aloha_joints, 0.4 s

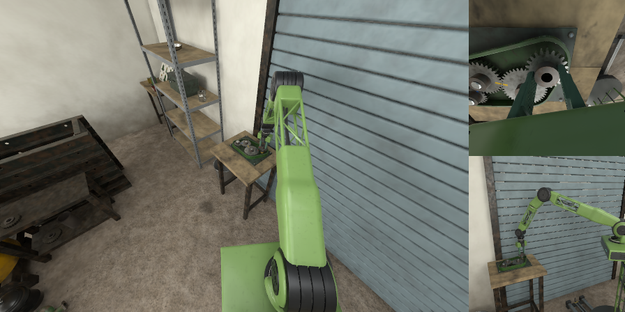R joints 9 64 85 0 31 31, 968 -139 81, 1 0 -100, -64 -77 -1, 39. Torso joints 855. Base. Head -5 46. Camera 20 188 977, 69 -6 -72, -9 -100 0
[0.153, 1.121, 1.482, 0.005, 0.533, 0.542, 0.38, 0.855, 0.000, 0.000, 0.000, -0.087, 0.803]

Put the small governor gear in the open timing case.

[0.153, 1.148, 1.471, 0.005, 0.517, 0.541, 0.28, 0.855, 0.000, 0.000, 0.000, -0.086, 0.803]
